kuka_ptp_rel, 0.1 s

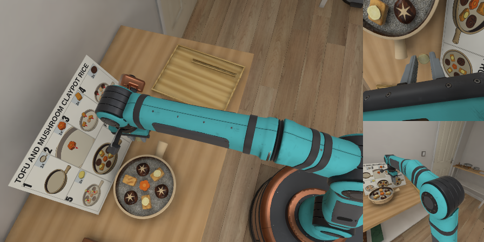R joints 3 13 82 0 85 81, 794 -37 120, 0 0 -100, 99 10 0, 25. Camera 528 192 898, 17 -37 -91, -97 -25 -8

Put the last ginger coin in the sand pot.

PTP_REL {A1 -1.63, A2 0.27, A3 -0.51, A4 0.08, A5 0.68, A6 0.16}
GRIP(23.0)
